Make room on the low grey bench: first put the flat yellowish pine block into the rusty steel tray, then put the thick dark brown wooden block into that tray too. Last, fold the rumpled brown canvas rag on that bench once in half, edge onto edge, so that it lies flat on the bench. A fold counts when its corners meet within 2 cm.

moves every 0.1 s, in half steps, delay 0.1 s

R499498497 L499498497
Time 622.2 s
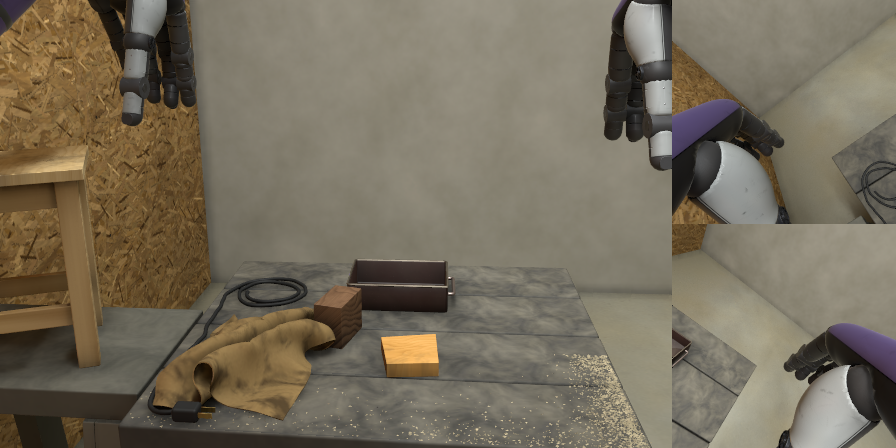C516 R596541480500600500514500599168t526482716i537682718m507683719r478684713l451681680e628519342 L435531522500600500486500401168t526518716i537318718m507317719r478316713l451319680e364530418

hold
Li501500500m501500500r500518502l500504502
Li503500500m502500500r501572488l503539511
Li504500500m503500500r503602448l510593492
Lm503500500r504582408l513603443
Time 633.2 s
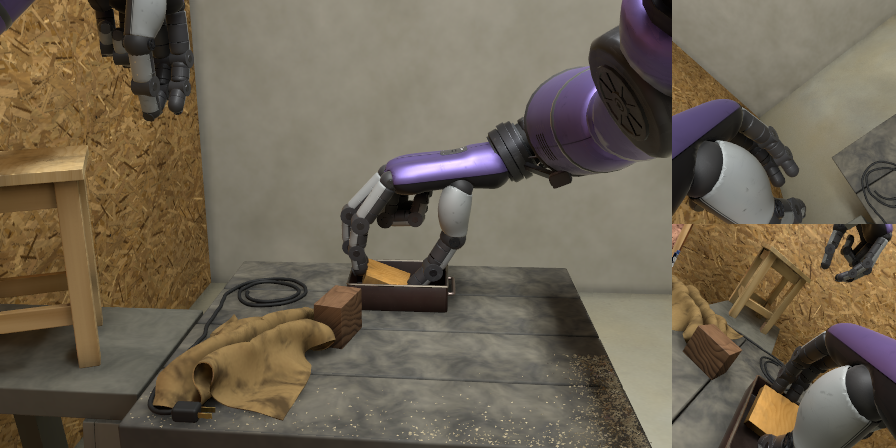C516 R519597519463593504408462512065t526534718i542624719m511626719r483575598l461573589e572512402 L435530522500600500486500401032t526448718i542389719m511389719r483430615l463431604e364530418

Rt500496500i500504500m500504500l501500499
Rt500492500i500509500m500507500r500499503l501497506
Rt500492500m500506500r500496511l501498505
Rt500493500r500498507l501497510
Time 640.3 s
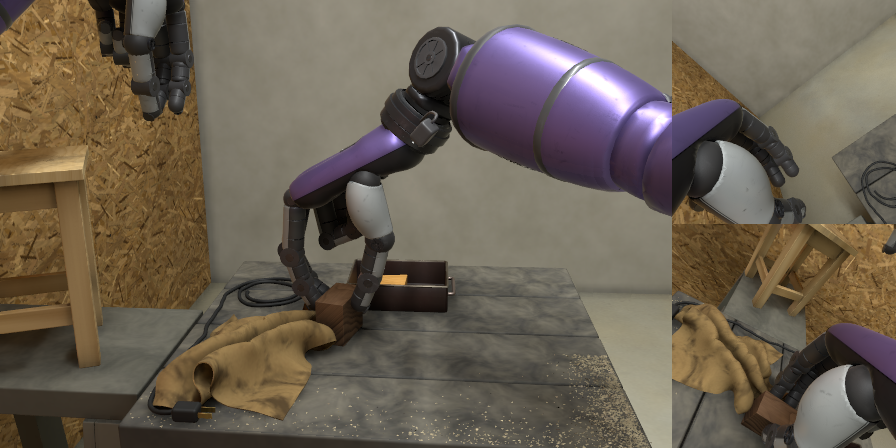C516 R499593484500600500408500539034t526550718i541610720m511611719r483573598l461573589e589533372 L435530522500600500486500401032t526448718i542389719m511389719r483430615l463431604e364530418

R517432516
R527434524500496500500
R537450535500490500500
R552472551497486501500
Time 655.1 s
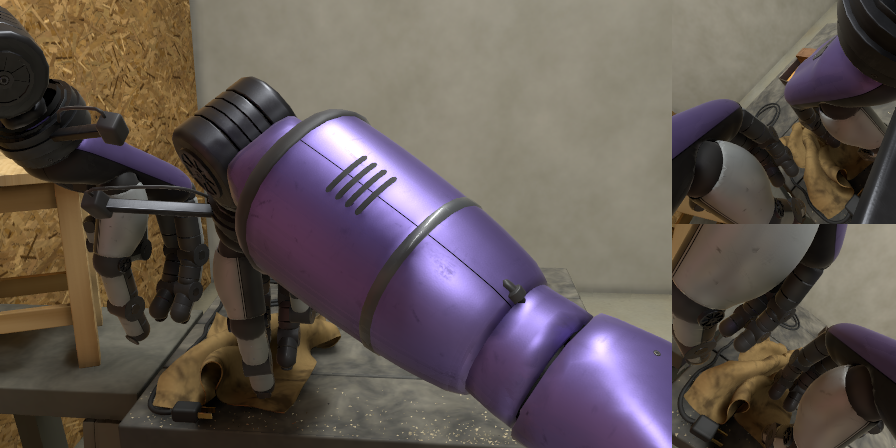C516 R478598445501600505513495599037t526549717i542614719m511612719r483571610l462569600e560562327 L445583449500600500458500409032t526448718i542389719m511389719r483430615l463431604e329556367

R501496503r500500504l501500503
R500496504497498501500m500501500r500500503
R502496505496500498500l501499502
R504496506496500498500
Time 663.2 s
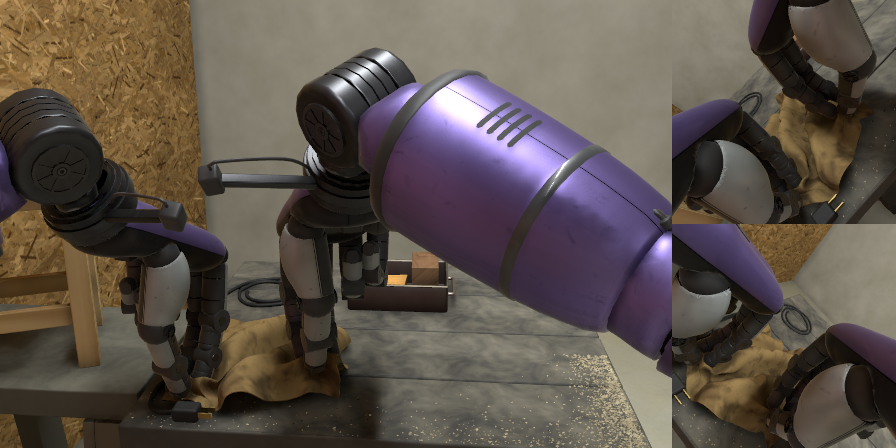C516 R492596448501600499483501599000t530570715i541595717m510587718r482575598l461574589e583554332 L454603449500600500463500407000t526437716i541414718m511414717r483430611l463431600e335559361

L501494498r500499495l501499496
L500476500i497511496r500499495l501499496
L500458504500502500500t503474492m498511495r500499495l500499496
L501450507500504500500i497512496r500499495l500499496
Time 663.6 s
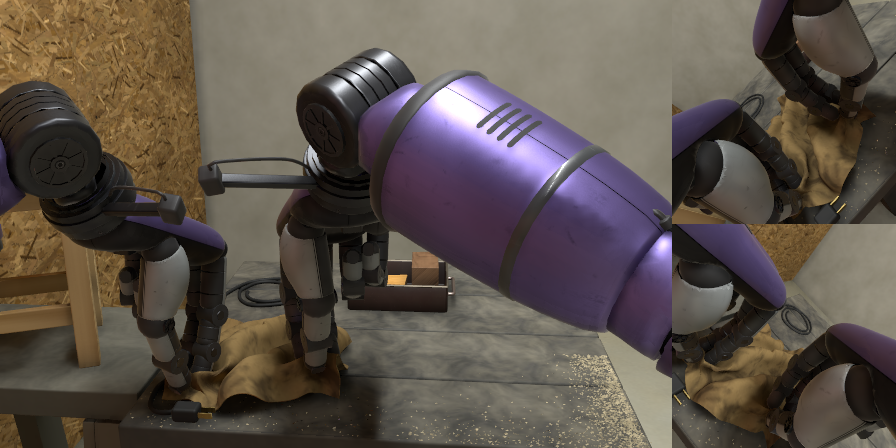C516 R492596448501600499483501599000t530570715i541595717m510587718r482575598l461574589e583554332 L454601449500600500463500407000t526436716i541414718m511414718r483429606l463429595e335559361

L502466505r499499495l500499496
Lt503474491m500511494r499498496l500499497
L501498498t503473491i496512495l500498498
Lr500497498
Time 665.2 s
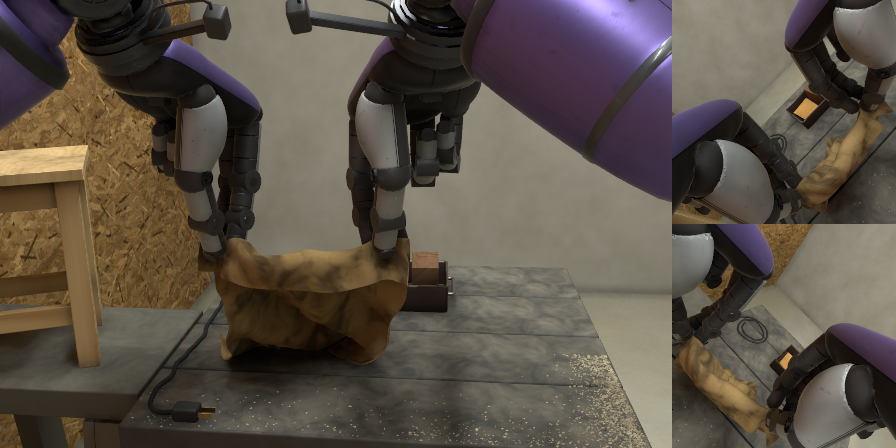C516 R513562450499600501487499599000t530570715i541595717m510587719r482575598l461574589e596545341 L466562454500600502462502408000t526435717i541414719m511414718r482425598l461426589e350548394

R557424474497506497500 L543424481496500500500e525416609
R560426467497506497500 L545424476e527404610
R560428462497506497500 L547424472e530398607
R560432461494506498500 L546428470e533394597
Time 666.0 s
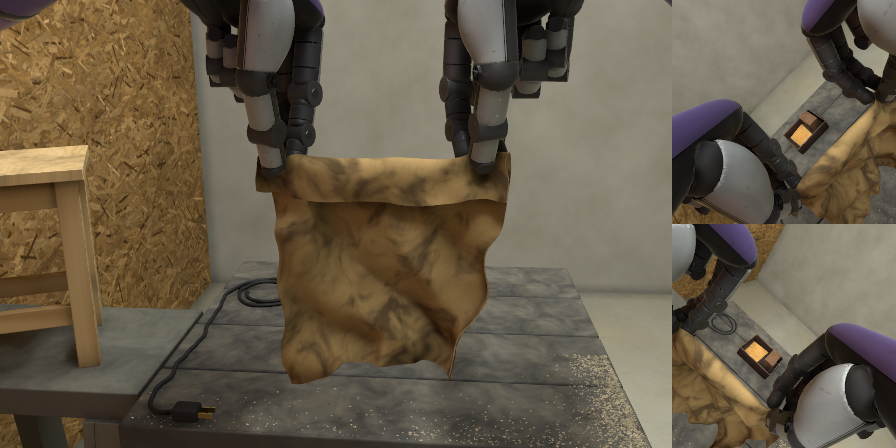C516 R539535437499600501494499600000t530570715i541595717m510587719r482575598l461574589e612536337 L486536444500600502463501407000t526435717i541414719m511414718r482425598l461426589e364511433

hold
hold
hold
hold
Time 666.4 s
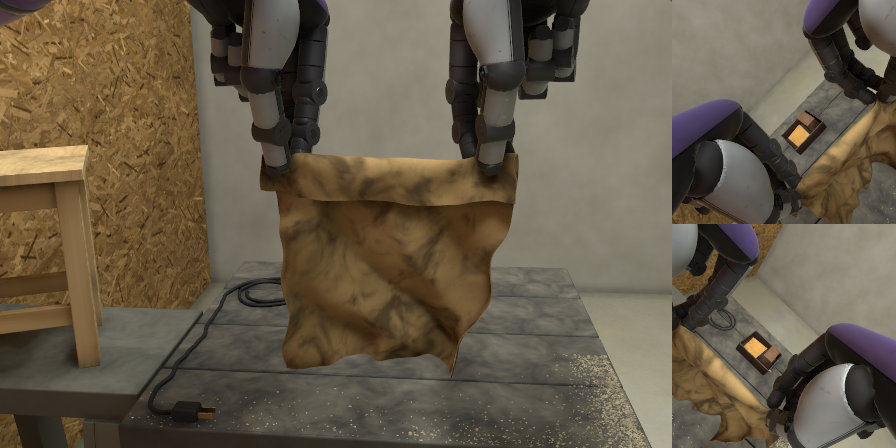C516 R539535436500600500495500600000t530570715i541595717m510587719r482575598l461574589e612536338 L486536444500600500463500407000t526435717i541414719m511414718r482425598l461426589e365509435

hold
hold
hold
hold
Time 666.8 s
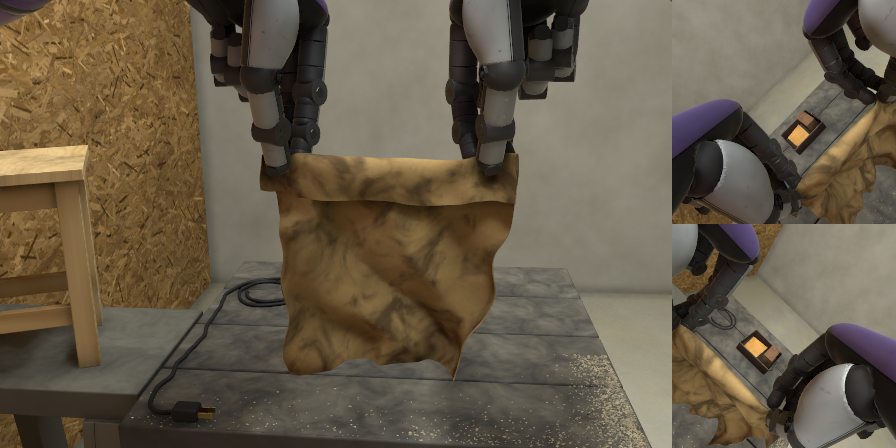C516 R539535436501600499495501600000t530570715i541595717m510587719r482575598l461574589e612535338 L486536444500600500462500407000t526435717i541414719m511414718r482425598l461426589e365510435

hold
hold
hold
hold
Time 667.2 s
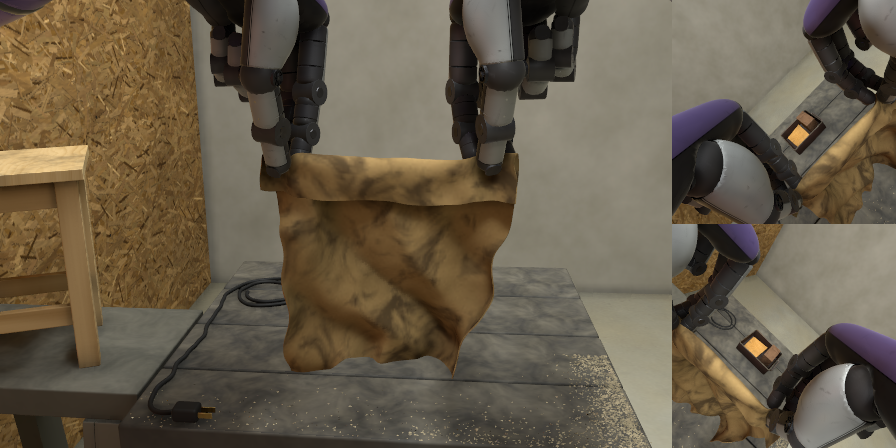C516 R539535436501600499495501600000t530570715i541595717m510587719r482575598l461574589e612535338 L486536444500600500462500407000t526435717i541414719m511414718r482425598l461426589e365510435

hold
hold
hold
hold
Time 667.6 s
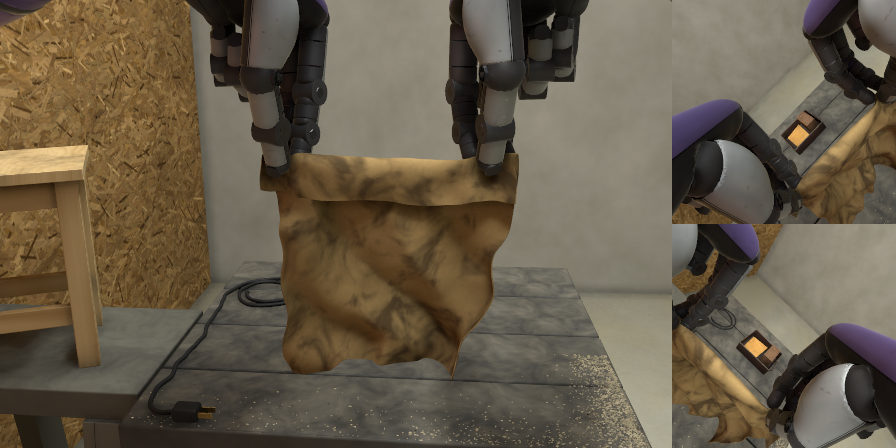C516 R539535436501600499495501600000t530570715i541595717m510587719r482575598l461574589e612535338 L486536444500600500462500407000t526435717i541414719m511414718r482425598l461426589e365510435

hold
hold
hold
hold
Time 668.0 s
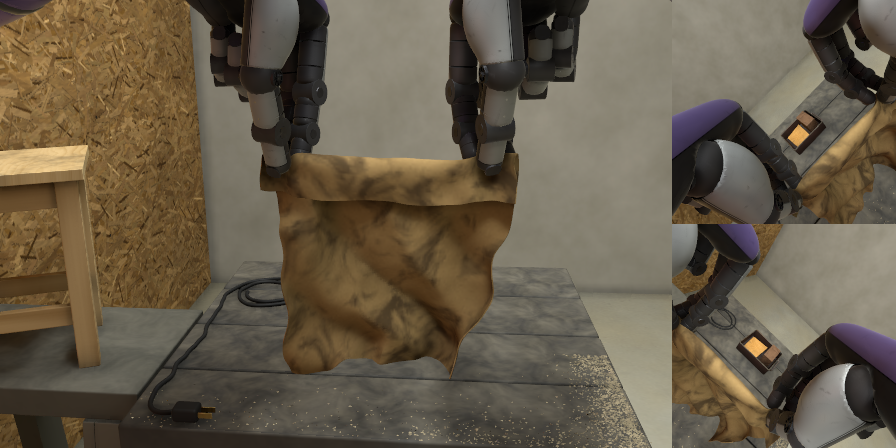C516 R539536436501600499495501600000t530570715i541595717m510587719r482575598l461574589e612535338 L486536444500600500462500407000t526435717i541414719m511414718r482425598l461426589e365510435

hold
hold
hold
hold
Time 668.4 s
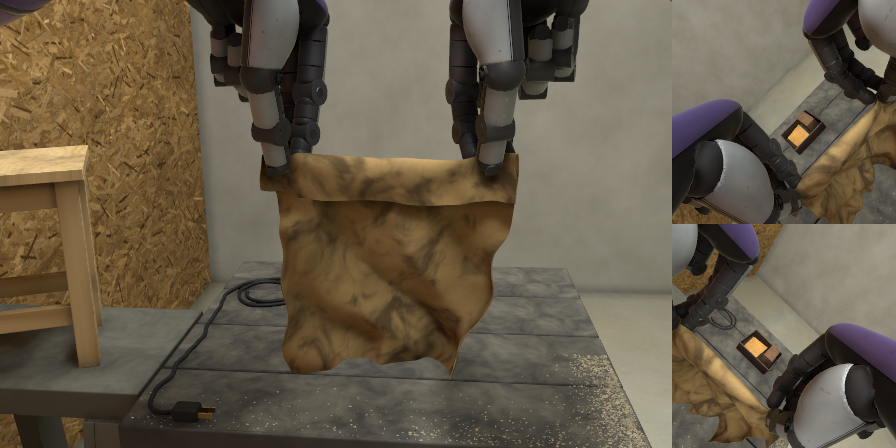C516 R539536436501600499495501600000t530570715i541595717m510587719r482575598l461574589e612535338 L486536444500600500462500407000t526435717i541414719m511414718r482425598l461426589e365510435

hold
hold
hold
hold
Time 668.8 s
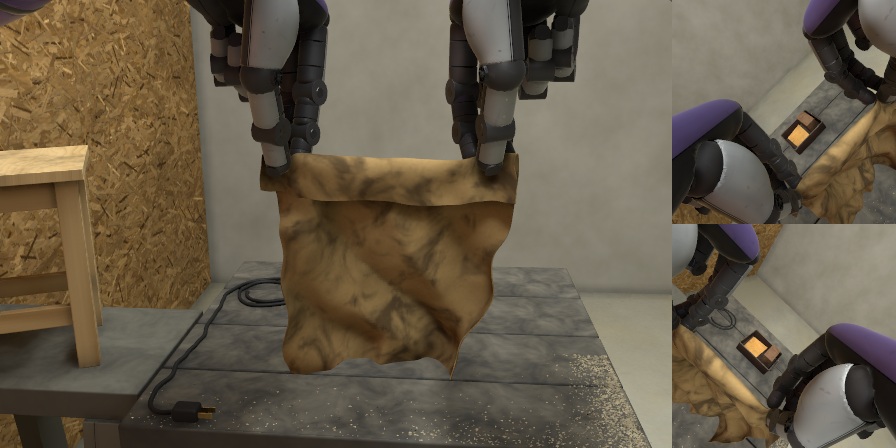C516 R539536436501600499495501600000t530570715i541595717m510587719r482575598l461574589e612535338 L486536444500600500462500407000t526435717i541414719m511414718r482425598l461426589e365510435

hold
hold
hold
hold
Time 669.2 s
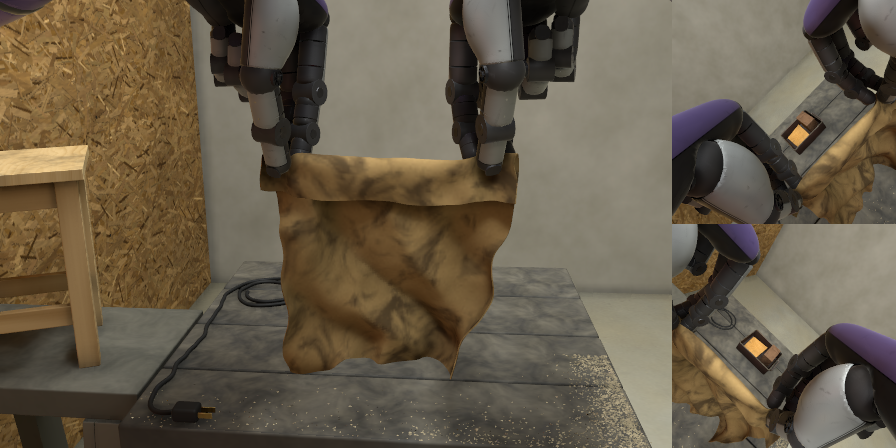C516 R539536436501600499495501600000t530570715i541595717m510587719r482575598l461574589e612535338 L486536444500600500462500407000t526435717i541414719m511414718r482425598l461426589e365510435

hold
hold
hold
hold
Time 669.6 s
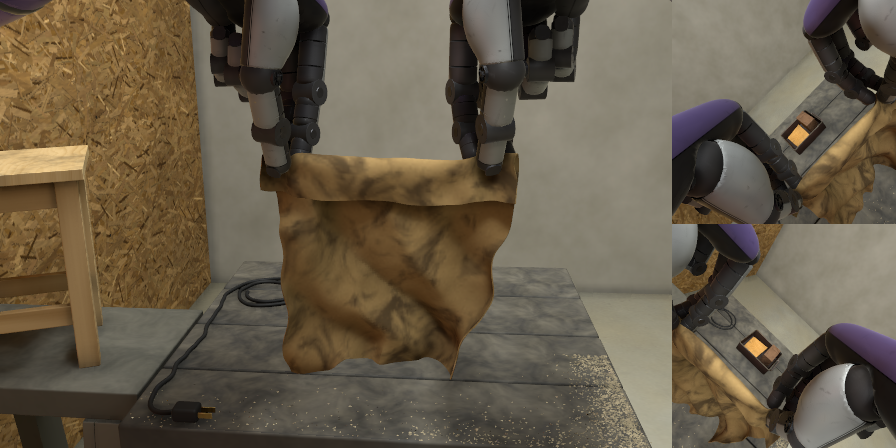C516 R539536436501600499495501600000t530570715i541595717m510587719r482575598l461574589e612535338 L486536444500600500462500407000t526435717i541414719m511414718r482425598l461426589e365510435

hold
hold
hold
hold
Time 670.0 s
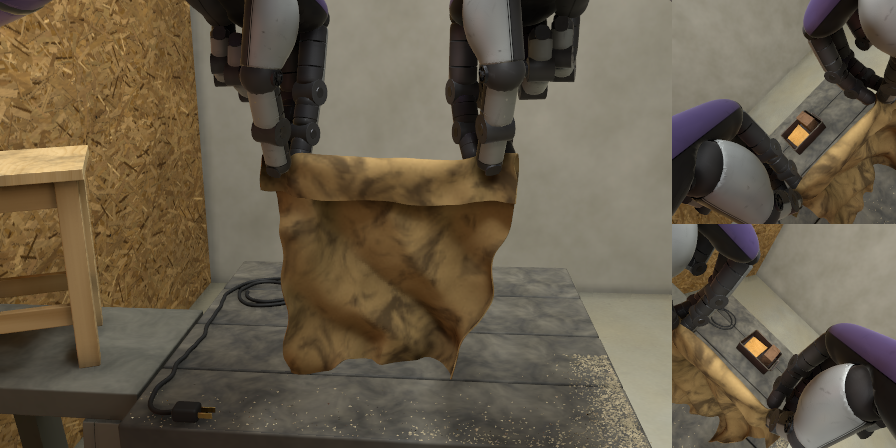C516 R539536436501600499495501600000t530570715i541595717m510587719r482575598l461574589e612535338 L486536444500600500462500407000t526435717i541414719m511414718r482425598l461426589e365510435

hold
hold
hold
hold
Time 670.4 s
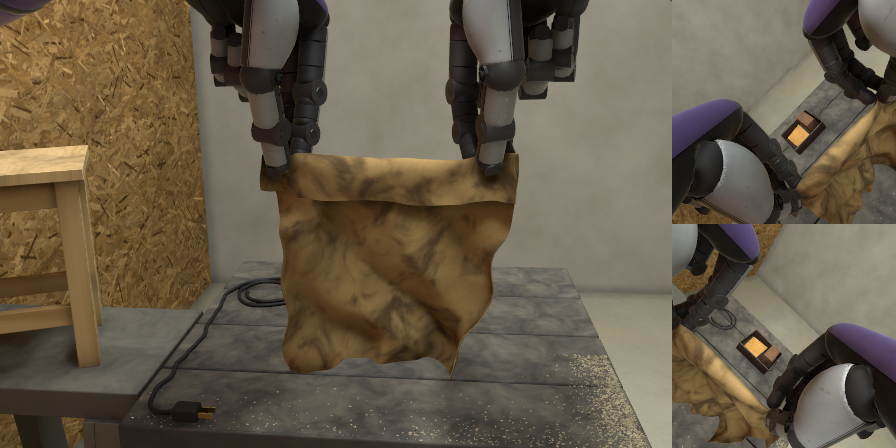C516 R539536436501600499495501600000t530570715i541595717m510587719r482575598l461574589e612535338 L486536444500600500462500407000t526435717i541414719m511414718r482425598l461426589e365510435

hold
hold
hold
hold
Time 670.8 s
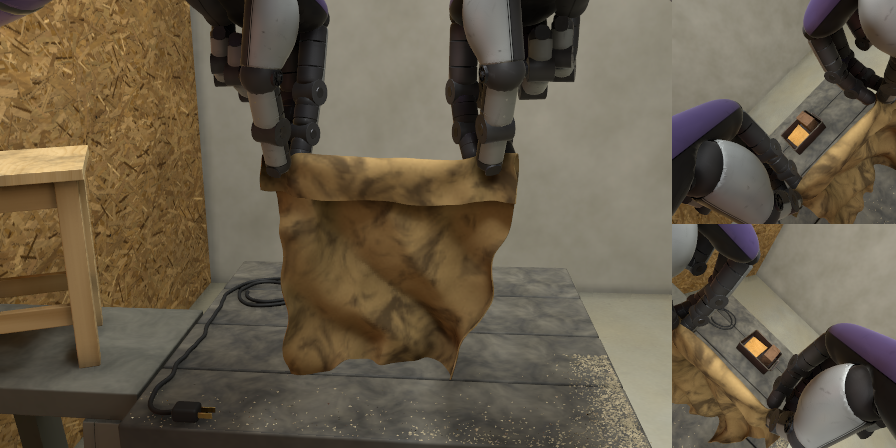C516 R539536436501600499495501600000t530570715i541595717m510587719r482575598l461574589e612535338 L486536444500600500462500407000t526435717i541414719m511414718r482425598l461426589e365510435

hold
hold
hold
hold
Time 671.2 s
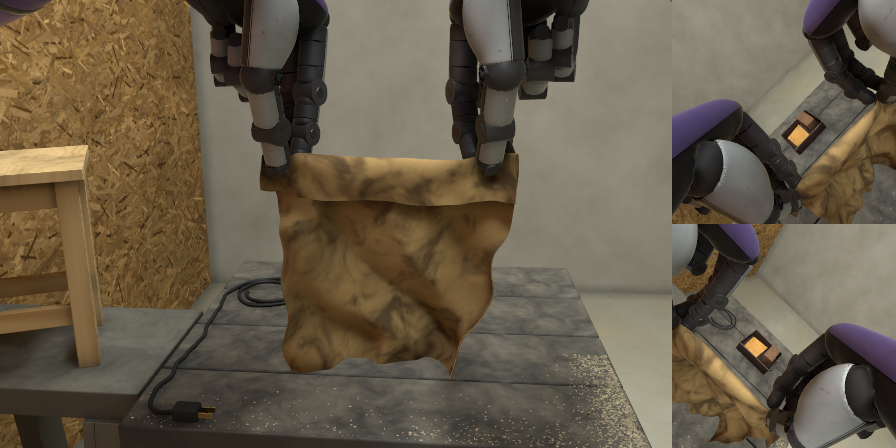C516 R539536436501600499495501600000t530570715i541595717m510587719r482575598l461574589e612535338 L486536444500600500462500407000t526435717i541414719m511414718r482425598l461426589e365510435

hold
hold
hold
hold
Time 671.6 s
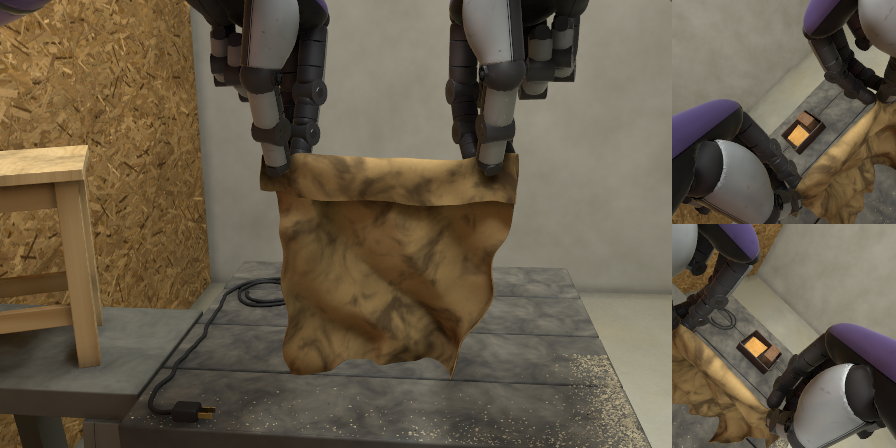C516 R539536436501600499495501600000t530570715i541595717m510587719r482575598l461574589e612535338 L486536444500600500462500407000t526435717i541414719m511414718r482425598l461426589e365510435

hold
hold
hold
hold
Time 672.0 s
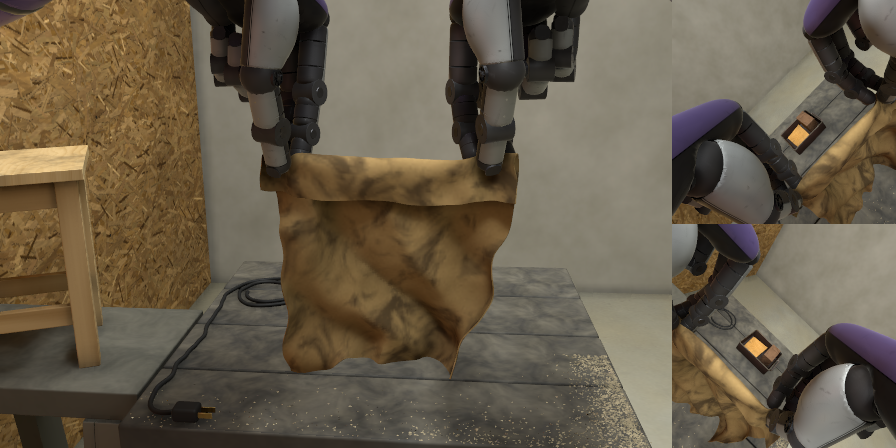C516 R539536436501600499495501600000t530570715i541595717m510587719r482575598l461574589e612535338 L486536444500600500462500407000t526435717i541414719m511414718r482425598l461426589e365510435

hold
hold
hold
R504512526 L505514524e475472518
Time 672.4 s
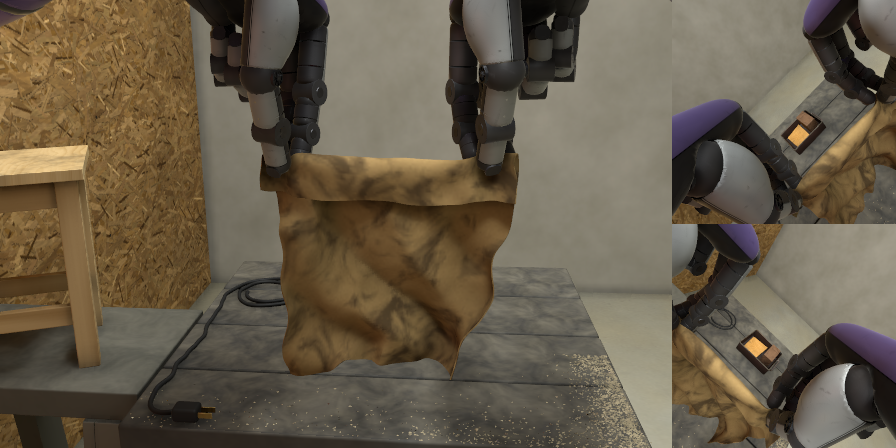C516 R539536436501600499495501600000t530570715i541595717m510587719r482575598l461574589e612535338 L486536444500600500462500407000t526435717i541414719m511414718r482425598l461426589e365510435

R508528551 L508528551e459442535
R509538565 L506536568e458442532
R510536563 L504534567e463472515
R509530560 L504530563e471496501
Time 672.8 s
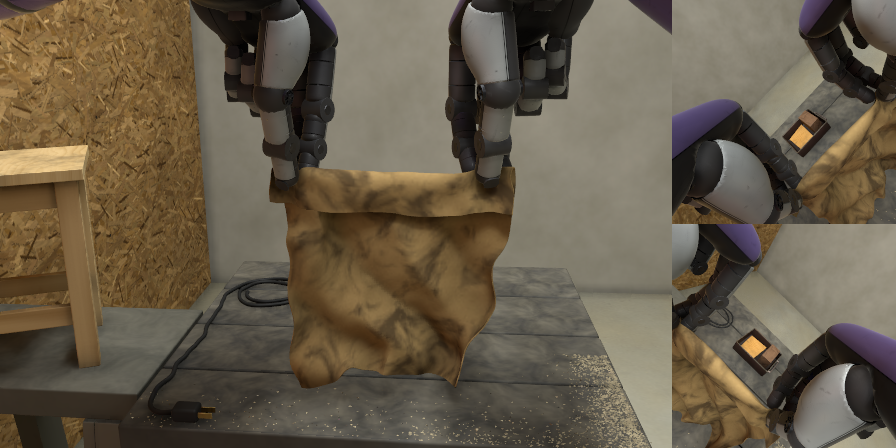C516 R541542447501600497495503600000t530570715i541595717m510587719r482575598l461574589e611535341 L488542455498600500462499407000t526435717i541414719m511414718r482425598l461426589e361500440

R508532562 L504532563e476506494
R508536562 L506536563e481510494
R510536559 L506536561e485512494
R509536554 L506538561e490512493
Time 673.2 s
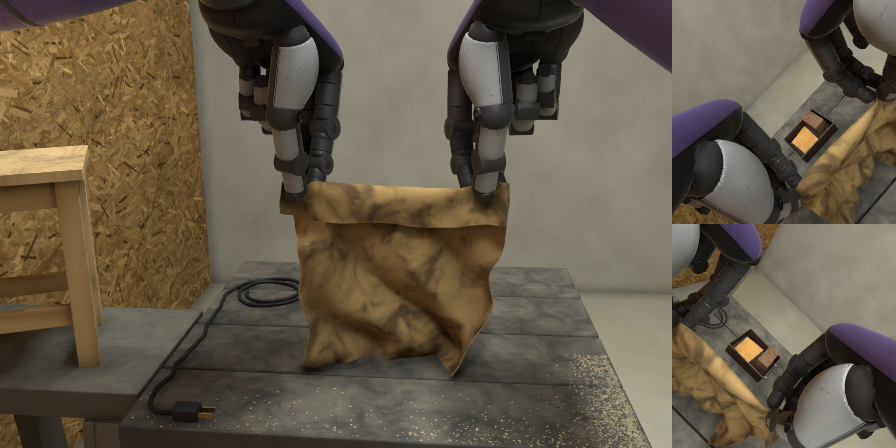C516 R543550460501600496494504600000t530570715i541595717m510587719r482575598l461574589e609536345 L489550468498600498462498408000t526435717i541414719m511414718r482425598l461426589e358499441

R508538551 L506538561e492512492
R506540548 L505540559e495514491
R506542546 L504542556e498516490
R506544542 L505544554e501516492
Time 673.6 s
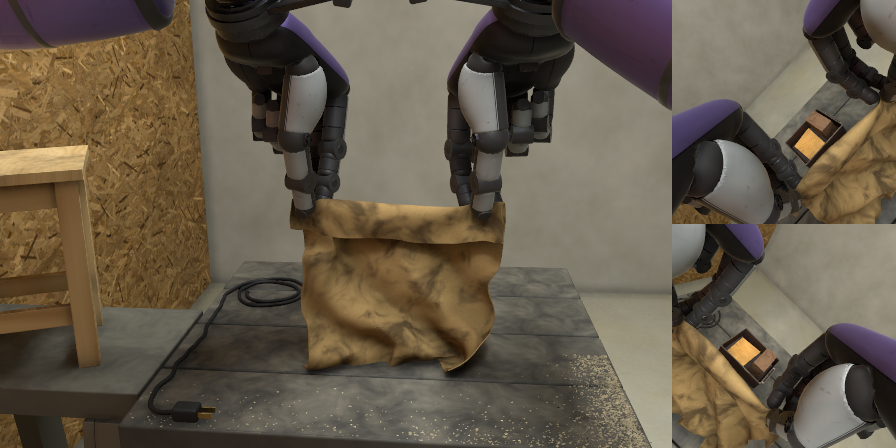C516 R545559472501600497494503600000t530570715i541595717m510587719r482575598l461574589e606536347 L491559481498600498462497408000t526435717i541414719m511414718r482425598l461426589e358499440

R505546539 L505546554e504516491
R506546537 L506546553e508516491
R506546537 L505546554e512516492
R504546537 L505546554e514516493
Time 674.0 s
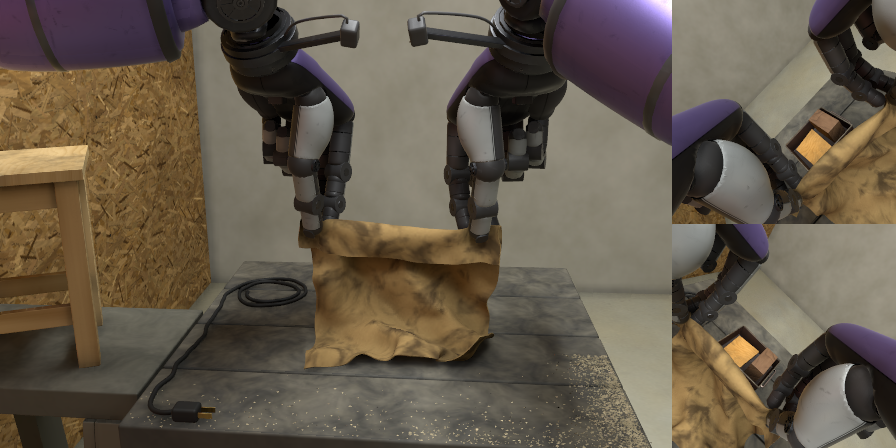C516 R546569481501600497494503600000t530570715i541595717m510587719r482575598l461574589e603537349 L493569493498600498462497408000t526435717i541414719m511414718r482425598l461426589e360501439

R503544534 L505544550
R502526520 L503526529
L499506508
hold
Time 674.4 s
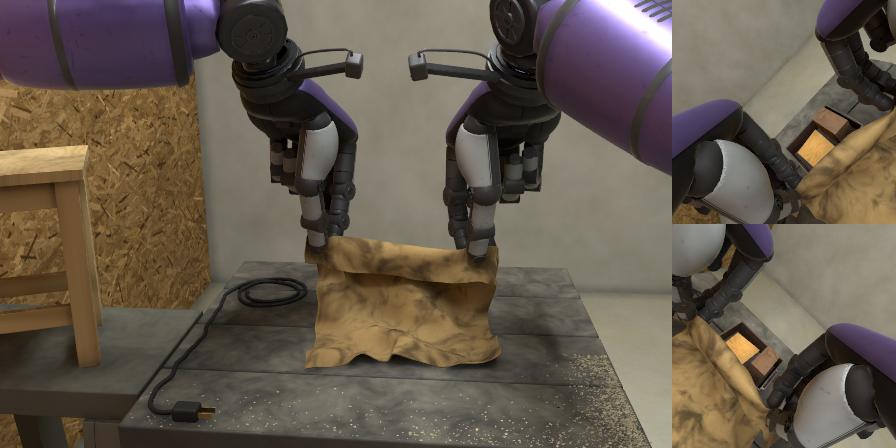C516 R547577487500600497495503600000t530570715i541595717m510587719r482575598l461574589e601539350 L494577502499600498462497408000t526435717i541414719m511414718r482425598l461426589e363502439

hold
L501502498
hold
hold
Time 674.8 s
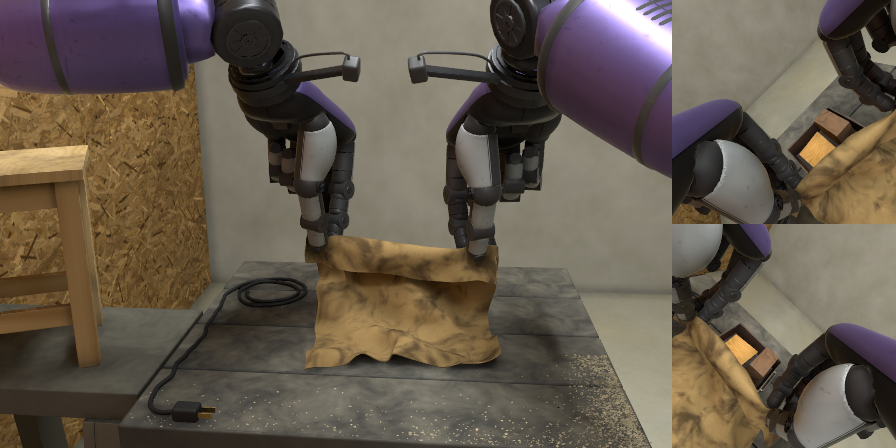C516 R547577487501600499495501600000t530570715i541595717m510587719r482575598l461574589e601539349 L494577502500600500462500407000t526435717i541414719m511414718r482425598l461426589e361503438

R496500494500494500500 L502500466500494500500
R493506486500488500500 L504506434500488500500
R492512479502488501500 L507512418502488501500e517530481
R492514473502490501500 L505518422501490503500e520524485
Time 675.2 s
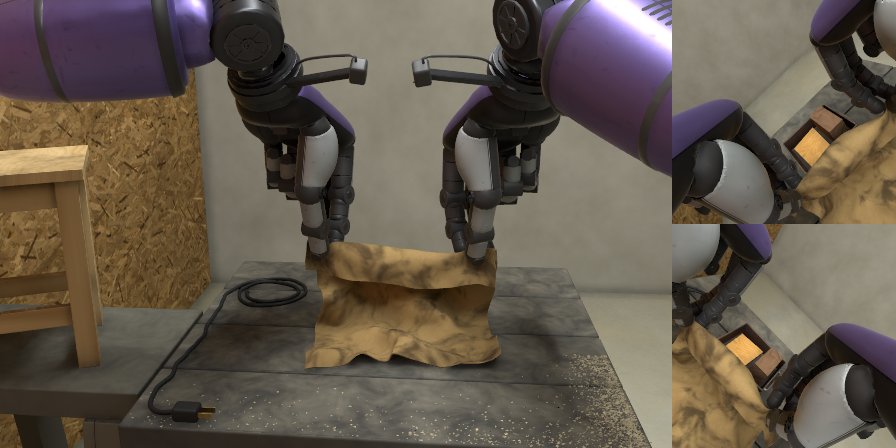C516 R546578486501600499490501600000t530570715i541595717m510587719r482575598l461574589e602539348 L494577496501600500467500406000t526435717i541414719m511414718r482425598l461426589e361506436

R494524463 L504528430498494504500e520526485
R496532453499496502500 L502536434e516528483
R496540448 L499540441497500503500e512526481
R499540452 L501542448e508524482
